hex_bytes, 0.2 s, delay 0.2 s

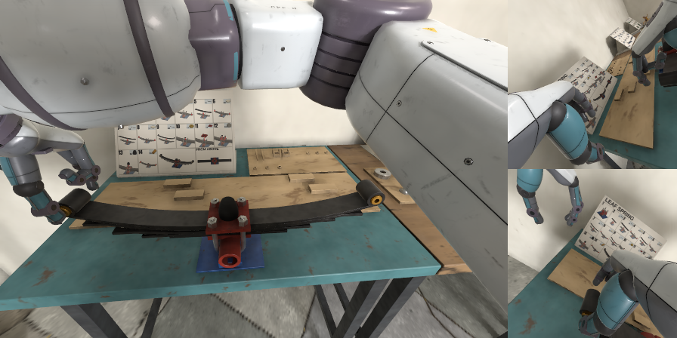R -339 236 291, -1 100 0, -5 0 100, 47, tips 22 12 153, 21 104 155, 9 54 93. L -529 201 404, 19 97 18, -69 26 -68, 57, tips 21 -19 153, 30 -97 155, 6 -96 155. Base. Head -4 31. Camera 386, 0 52 86, 100 0 0

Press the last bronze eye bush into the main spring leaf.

80D8007F38008008009BF800800800800800800800800800800800800800800800861800800800800800800800800800800800800800800
